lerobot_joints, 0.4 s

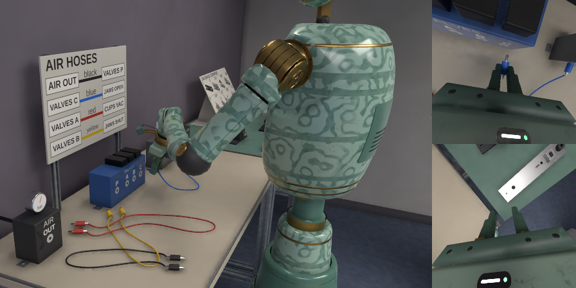R joints -20 66 5 128 71 -94 71, 338 -428 149, 30 -16 -94, -17 -98 11, 34. L joints 32 26 -43 95 56 -98 88, 497 174 74, 35 -4 -94, 26 -96 14, 14. Torso joints 433. Base. Camera -381 1147 625, 52 -79 -32, -82 -56 6
{"right_j1.pos": -20.0, "right_j2.pos": 66.2, "right_j3.pos": 4.5, "right_j4.pos": 127.7, "right_j5.pos": 71.0, "right_j6.pos": -93.7, "right_j7.pos": 71.3, "right_grip.pos": 31, "left_j1.pos": 31.6, "left_j2.pos": 25.6, "left_j3.pos": -43.3, "left_j4.pos": 94.8, "left_j5.pos": 56.1, "left_j6.pos": -98.4, "left_j7.pos": 88.0, "left_grip.pos": 12, "t1.pos": 433.1, "forward.pos": 0.0, "left.pos": 0.0, "turn_left.pos": 0.0}

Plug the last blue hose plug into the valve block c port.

{"right_j1.pos": -19.9, "right_j2.pos": 66.2, "right_j3.pos": 4.5, "right_j4.pos": 127.7, "right_j5.pos": 71.0, "right_j6.pos": -93.8, "right_j7.pos": 71.3, "right_grip.pos": 31, "left_j1.pos": 31.8, "left_j2.pos": 25.7, "left_j3.pos": -43.3, "left_j4.pos": 90.3, "left_j5.pos": 54.3, "left_j6.pos": -93.1, "left_j7.pos": 83.7, "left_grip.pos": 0, "t1.pos": 433.1, "forward.pos": 0.0, "left.pos": 0.0, "turn_left.pos": 0.0}
